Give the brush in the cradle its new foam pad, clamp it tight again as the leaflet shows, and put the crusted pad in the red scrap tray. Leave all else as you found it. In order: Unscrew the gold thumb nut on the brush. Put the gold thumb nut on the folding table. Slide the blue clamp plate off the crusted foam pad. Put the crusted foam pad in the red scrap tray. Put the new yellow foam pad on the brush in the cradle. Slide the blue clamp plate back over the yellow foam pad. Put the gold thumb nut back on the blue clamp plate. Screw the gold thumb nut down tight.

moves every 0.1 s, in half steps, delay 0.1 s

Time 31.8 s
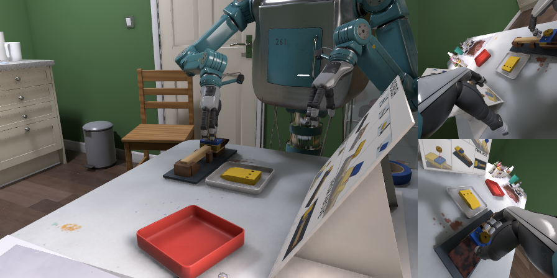C518 R496573485501600500472500404045t515517624i521577625m504576625e477529577 L565555455500600500568500573096t515512623i521394624m504394625e639550487

R503500497501570503500
R502502496501570503500
R502502496502572501500e548520451
R501502498502572501500
R501502498502572501500
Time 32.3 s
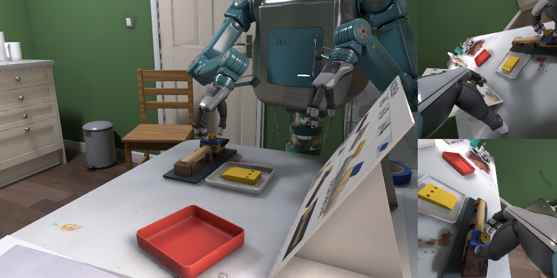C518 R496573484500600500424500435045t515517624i521577625m504576625e488536568 L565555455500600500568500573096t515512623i521394624m504394625e639550487

R501502498502568501500
R501500498502560501500
R503500499502548501500
R502502501500536500500
R502502501500522500500
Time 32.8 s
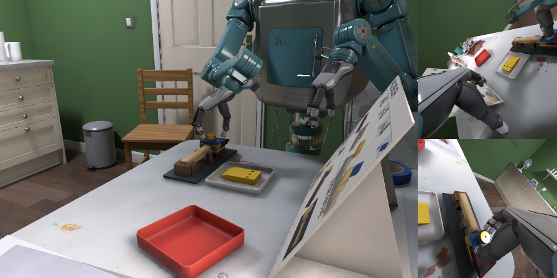C518 R496573483500600500401500486045t515517624i521577625m504576625e501538556 L565555455500600500568500573096t515512623i521394624m504394625e638550487

R500500500
hold
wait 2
Rt500505500i500495500m501495500
Rt500511500i500489500m501489500
Rt500511500i500488500m500488500
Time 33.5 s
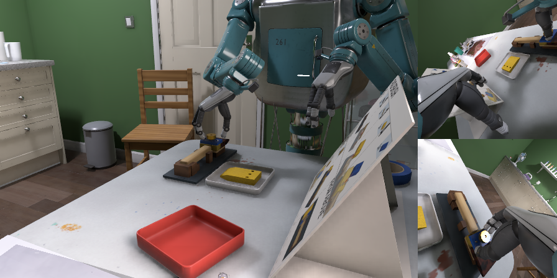C518 R497574483500600500400500496043t515518624i521576625m504576625e503538554 L565555455500600500568500573096t515512623i521394624m504394625e639550487

Rt500504501i500496500m499500500
Rt500502499i500499499m500501499
Rt501508498i500495498m500499499
Rt502521494i499485496m501490498
Rt502520494i499485496
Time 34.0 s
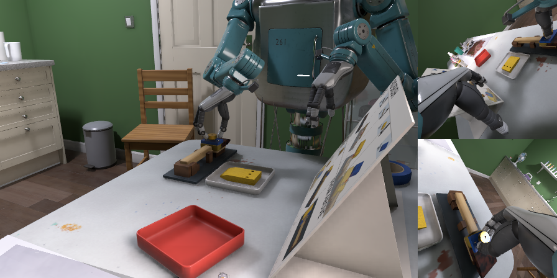C518 R496574483500600500400500496025t515528623i521567625m504569625e503538554 L565555455500600500568500573096t515512623i521394624m504394625e639550487

Rt501511497i499491498m500495499
hold
R500500500500496500500
R500500500500488500500e486496507
R501500503500476500500
R499500502500464500500
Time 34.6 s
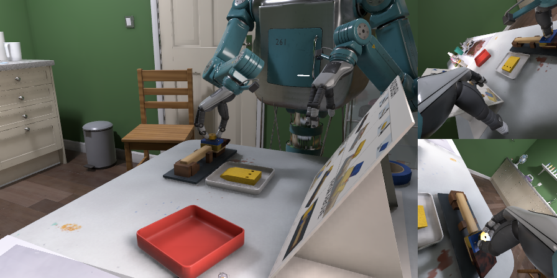C518 R496574483500600500400500494019t516531623i521565625m504565625e502538555 L565555455500600500568500573096t515512623i521394624m504394625e639550487

R499500502500454500500t500512496i500489497m501495498
R499500502500446500500t499515495i500488496m501494498
R501500503500440500500t499515496i500488497
R501500503500438500500e450488544
R501500503500440500500t500517495i499487496m500493498
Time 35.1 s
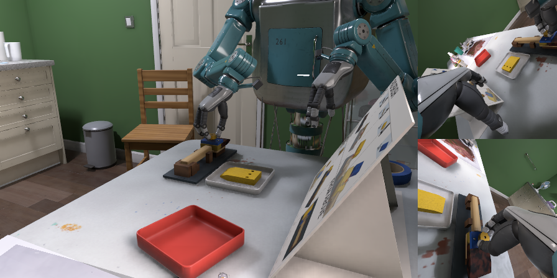C518 R496574484500600500410500456019t516531623i521565625m504565625e493538564 L565555455500600500568500573096t515512623i521394624m504394625e639549487

R498500504501440498500t501519493i499486495m500492497
R498500504501440498500
R498500504500438500500t500518494
R498500504498438499500
R497500501499438497500
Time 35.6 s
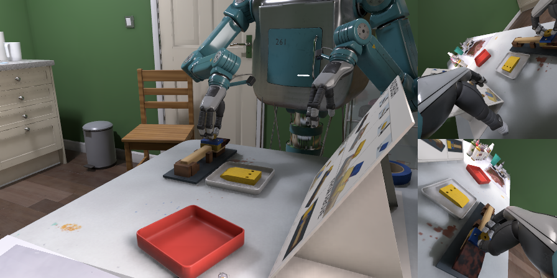C518 R496573484499600500446500416018t516532623i521564625m504565625e482533574 L565555455500600500568500573096t515512623i521394624m504394625e639550487

R497500501501440498500e461462516
R497500501501440498500t500517494i499487496
R497500501500440500500
R496500500500438500500
R496500500500438500500
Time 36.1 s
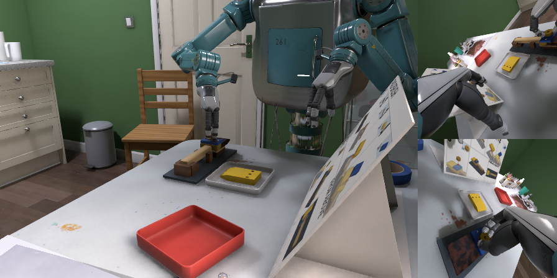C518 R496573485500600500504500400019t516531623i521564625m504565625e473524578 L565555455500600500568500573096t515512623i521394624m504394625e639550487

R496500500501440498500
R496498500501440498500t500517494i500488496m500493498
R496498498500438500500
R496498498500438500500
R496500498500438500500
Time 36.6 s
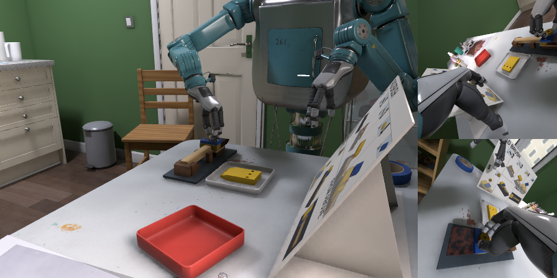C518 R495573485500600500556500417019t516531623i522564625m504565625e470518573 L565555455500600500568500573096t515512623i521394624m504394625e639550487

R496500498500440500500t500516495i499489497m501494498
R499500497500440500500t500515495
R499500497499438502500
R496500498499438502500t500514496
R496500498502442501500i499490497
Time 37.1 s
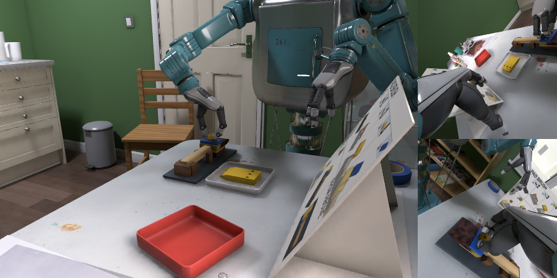C518 R495573485501600500591499459019t516531624i522564625m504565625e474516561 L565555455500600500568500573096t515512623i521394624m504394625e639550487

R499500497502448501500
R499500497501456503500t499513496
R499500497499468502500
R499500497501480503500
hold
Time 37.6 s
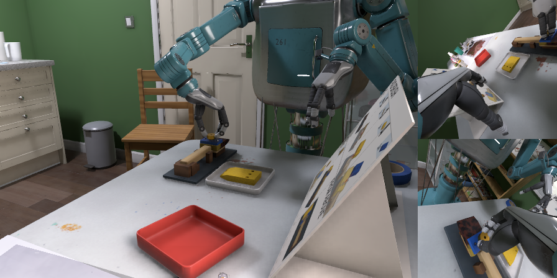C518 R495573484501600500600499500019t516531624i521564625m504565625e481512548 L565555455500600500568500573096t515512623i521394624m504394625e639550487

R498500499
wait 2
R501500498500500500500
Rt499510497i499493498m500496498
Rt500503499i500498499m500499499
R498500499t500499500i500501500m500501500
Rt500499500i500501500m500501500
Rt500498500i500501500m500502500
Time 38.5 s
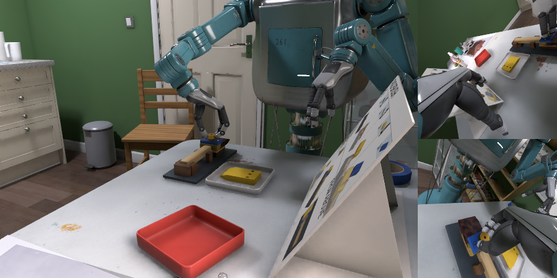C518 R495573484501600500600499504021t516530624i521566625m504566625e482511547 L565555455500600500568500573096t515512623i521394624m504394625e639550487

Rt500498500i500502500m500502500
Rt500494500i500505500m500505500
Rt499489501i500511500m500509500
Ri500509500
Ri500505500
Rt500497500
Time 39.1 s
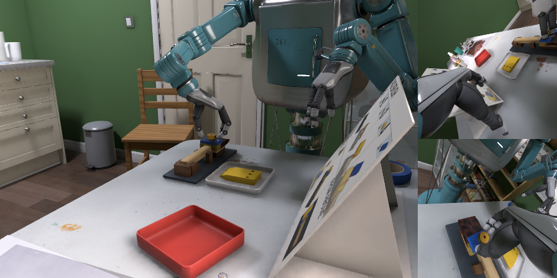C518 R494573484500600500600500504043t515519625i521577626m504576625e482511547 L565555455500600500568500573096t515512623i521394624m504394625e639550487

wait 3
R500502500500502500500
R500502500500510500500
R500500500500522500500
R501498503500536500500
R501500503500548500500e465512555
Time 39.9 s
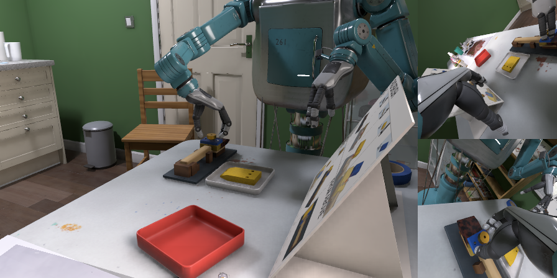C518 R495573484500600500600500499045t515517624i521577626m504577625e481512549 L565555455500600500568500573096t515512623i521394624m504394625e639550487

R501500503500558500500
R501500503500566500500
R502500501498570499500
R502500501498572499500
R502500501498572499500
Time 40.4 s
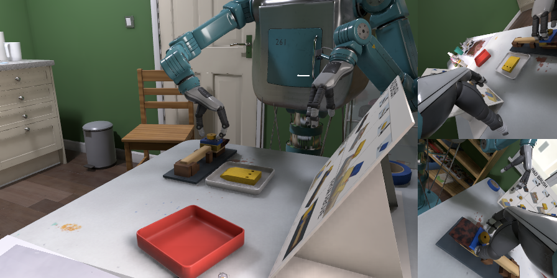C518 R495573485499600500584501446045t515517624i521577626m504577625e473516565 L565555455500600500568500573096t515512623i521394624m504394625e639550487

R502500501501572498500
R502502501501570498500
R502500501500570500500
R504500502500572500500
R503500499500572500500
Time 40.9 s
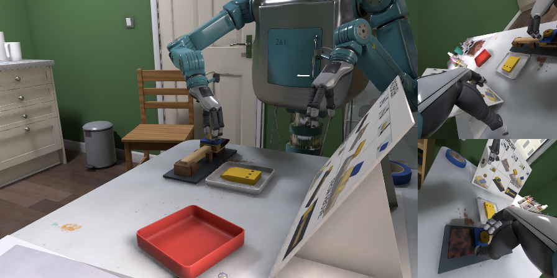C518 R495574485500600501536501407045t515517624i521577626m504577625e470519576 L565555455500600500568500573096t515512623i521394624m504394625e639550487

R501500498498572499500
R501500498498572499500
R501500498500572500500
R503500497500572500500e537532472
R503502497499572502500
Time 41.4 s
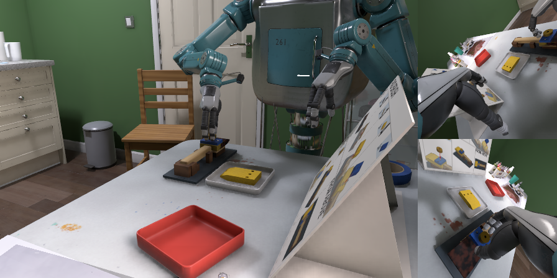C518 R496573485501600500478500402045t515517624i521577626m504577625e476528577 L565555455500600500568500573096t515512623i521394624m504394625e638550487

R501502498501572503500
R501502498502572501500
R501502498502570501500
R501502498502570501500e549512449
R501502498502570501500
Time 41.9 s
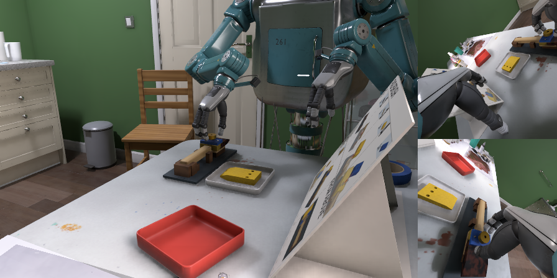C518 R496573484501600499420500440045t515517624i521577626m504577625e488535567 L565555455500600500568500573096t515512623i521394624m504394625e639550487

R502500496502564501500
R503502497502556501500
R501500498502542501500
R500500500500530500500
R498500499499516502500
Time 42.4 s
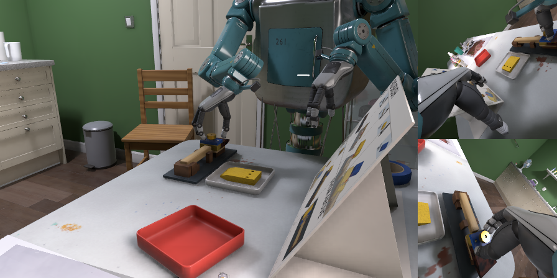C518 R497574483501600500401501489045t515517624i521577626m504577625e500536555 L565555455500600500568500573096t515512623i521394624m504394625e639549487

hold
hold
hold
Rt500506500i500494500m500494500
Rt500512500i500488500m500489500
Rt500512500i500487500m500488500
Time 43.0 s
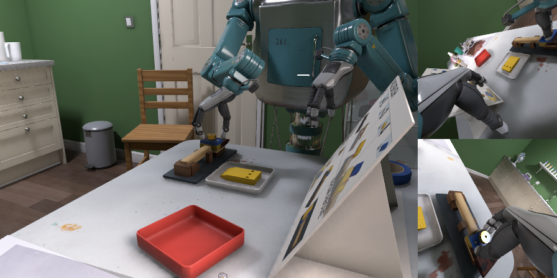C518 R496574483500600500400500497045t515517624i521577626m504577625e501536554 L565555455500600500568500573096t515512623i521394624m504394625e639549487

Rt500504499i500497499m500499499
Rt501509498i499495498m500498499
Rt501515495i499491497m500497498
R500500500500494500500t501512497i499492498m500495499
R500500500500486500500t501508498
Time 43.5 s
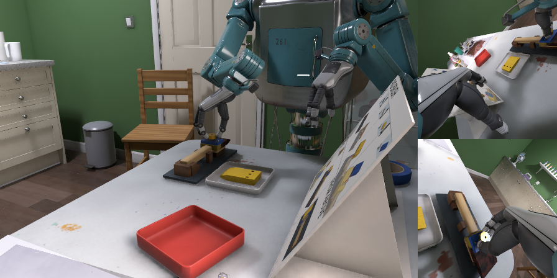C518 R496574483500600500400500496021t515531623i521565625m504567624e501536554 L565555455500600500568500573096t515512623i521394624m504394625e639549487

R501500503500476500500t501509497i500492498
R501498503500464500500t501512497i500491498m500496499e467498523
R502498501501454498500
R500498500501446498500t500513497i499490498m501495499
R499498502500440500500i499489497
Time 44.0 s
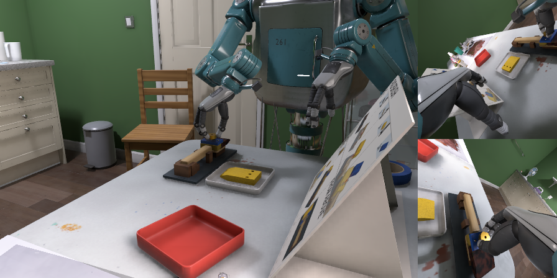C518 R497574484500600500404500471019t516531624i521565625m504566625e495536559 L565555455500600500568500573096t515512623i521394624m504394625e639550487

R498498504500438500500t500514496m501495499
R498500504500440500500e452482543
R499500502501440498500
R499500502501440498500t499515495i500489496m500494498
R498500504499440497500t499516495i500488496
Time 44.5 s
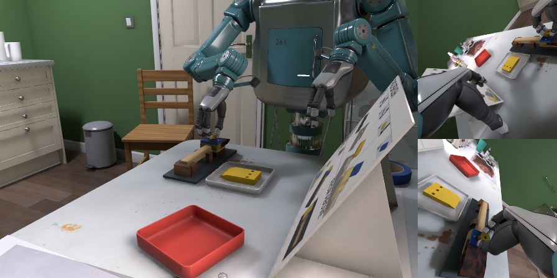C518 R496573484499600500433500426019t516531624i521564625m504565625e484533569 L565555455500600500568500573096t515512623i521394624m504394625e639550487

R498498504498438499500t499515495i500489497
R497498503500438500500t500515495
R497498501501440498500
R497498501501440498500e468462511
R497498501500438500500t500513496i499490497m500495498
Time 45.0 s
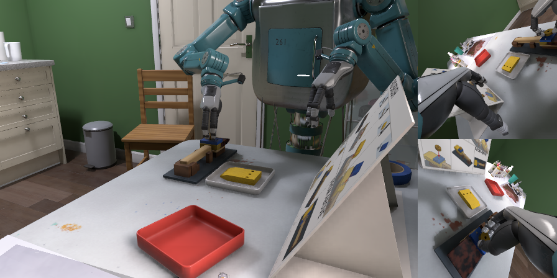C518 R496573485500600500482500402019t515531624i522564625m504565625e475526577 L565555455500600500568500573096t515512623i521394624m504394625e639550487

R496500500500438500500i499491497
R496500500501440498500t500512496
R496498498501440498500
R496498498501440498500t500513496
R496498498500440500500t500515495i499490497
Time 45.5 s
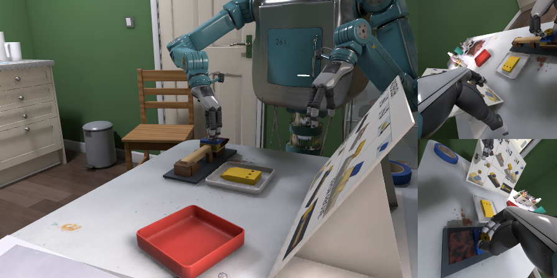C518 R496573485500600500536500407019t515531624i521564625m504565625e469518576 L565555455500600500568500573096t515512623i521394624m504394625e639550487

R496498498500438500500
R496500498500438500500t500516495m500495498
R497500497500438500500
R497498497502438501500
R497498497502438501500
